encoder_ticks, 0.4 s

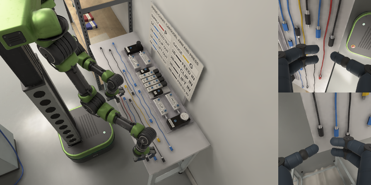R joints 59 12 83 -26 -101 -55, 306 -652 861, 25 -18 -95, 96 -4 26, 21, tips 0 -20 130, 12 19 131, -12 19 131. L joints -64 19 72 14 -107 72, 315 -189 861, 36 19 -91, -93 0 -36, 20, tips 0 19 130, 12 -18 130, -12 -18 130. Torso joints 722. Base. Camera 108 -947 2105, 24 49 -84, 90 -43 0
2717,2179,2991,1756,902,1419,21,0,-20,130,12,19,131,-12,19,131,1320,2264,2870,2205,832,2868,20,0,19,130,12,-18,130,-12,-18,130,722,0,0,2048

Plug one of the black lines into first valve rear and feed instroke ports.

2719,2185,2942,1759,943,1439,21,0,-19,130,12,19,131,-12,19,131,1348,2297,2784,2253,849,2827,21,0,20,130,12,-19,131,-12,-19,131,722,0,0,2048
